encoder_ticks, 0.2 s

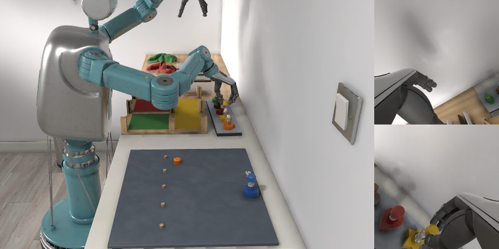R joints 90 47 -68 105 48 -86 63, 617 -243 108, 4 0 -100, 98 -19 4, 19, tips 15 31 124, 21 65 125, 4 63 125. L joints 127 12 -55 73 65 -115 51, 562 81 413, 0 0 -100, -100 0 0, 96, tips 15 12 123, 21 -106 124, 4 -106 125. Torso joints 187. Base. Camera 103 -1614 652, 23 88 -41, 97 -25 0
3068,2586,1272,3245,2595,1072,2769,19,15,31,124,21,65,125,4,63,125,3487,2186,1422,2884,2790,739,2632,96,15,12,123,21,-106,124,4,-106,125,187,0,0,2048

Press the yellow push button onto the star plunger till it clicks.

3057,2584,1269,3243,2584,1079,2775,3,16,37,123,21,59,123,4,62,124,3487,2186,1423,2884,2790,739,2632,96,15,12,123,21,-106,124,4,-106,125,187,0,0,2048
